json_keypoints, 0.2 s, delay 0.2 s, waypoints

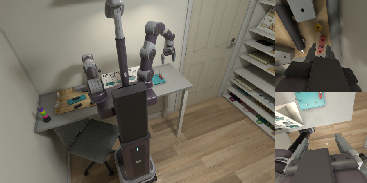R 231 -471 329, 0 0 -100, 0 -100 0, 94. L 592 197 50, 0 0 -100, 90 -43 0, 36. Base. Camera -913 185 1094, 73 -23 -65, -34 -94 -5
{"right": {"points": [230.9, -471.3, 449.1, 230.7, -414.3, 329.1, 230.8, -528.3, 329.1]}, "left": {"points": [591.8, 196.4, 169.6, 616.9, 184.6, 49.5, 566.6, 208.8, 49.6]}, "base": [0.0, 0.0, 0.000]}

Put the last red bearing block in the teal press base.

{"right": {"points": [230.6, -470.3, 448.8, 230.5, -413.4, 328.8, 230.5, -527.4, 328.8]}, "left": {"points": [593.6, 196.0, 159.6, 618.8, 183.9, 39.6, 568.5, 208.2, 39.5]}, "base": [0.1, 0.2, 0.000]}
